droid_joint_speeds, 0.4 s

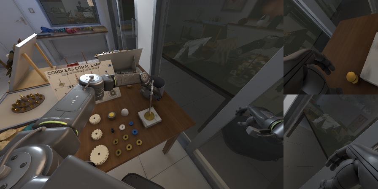R joints 125 83 -125 140 39 -59 72, 474 -276 972, 34 0 -94, 94 0 34, 27, tips 12 20 105, 20 59 106, 6 59 106, -8 34 55, -18 33 50. L joints 82 30 -99 63 120 -49 -55, 614 110 803, 0 0 -100, -28 96 0, 35, tips 13 -16 104, 20 -63 105, 6 -63 105, -8 -34 56, -18 -33 50. Torso joints 641. Base. Camera 131 28 1315, 67 26 -69, 35 -94 0

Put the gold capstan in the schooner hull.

[0.00, 0.00, 0.00, 0.00, 0.00, 0.00, 0.00, 0.67, 0.000, 0.000, 0.000, 0.000, 0.000, 0.000, 0.000, 0.000, 0.000, 0.000, 0.000, 0.000, 0.000, 0.000, 0.000, -0.03, 0.06, -0.04, 0.16, -0.06, 0.11, 0.07, 0.57, 0.000, 0.000, 0.000, 0.000, 0.000, 0.000, 0.000, 0.000, 0.000, 0.000, 0.000, 0.000, 0.000, 0.000, 0.000, 0.000, 0.000, 0.000, 0.000]
